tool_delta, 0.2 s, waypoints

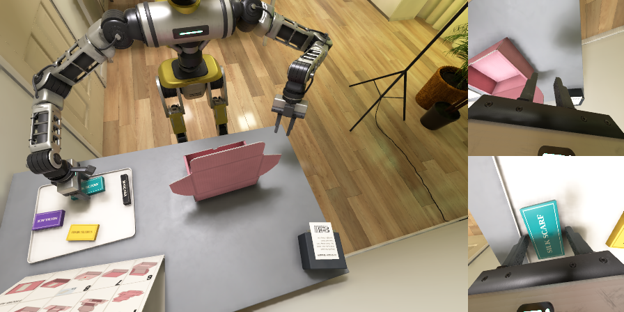R -505 777 275, 0 100 0, 36 0 -93, 74. L 218 619 453, -5 92 -38, 94 -8 -33, 33. Base. Camera 801, 6 87 48, 100 -6 0

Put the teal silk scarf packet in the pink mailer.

R500500500500500499488 L500500500500500500500 B500500500
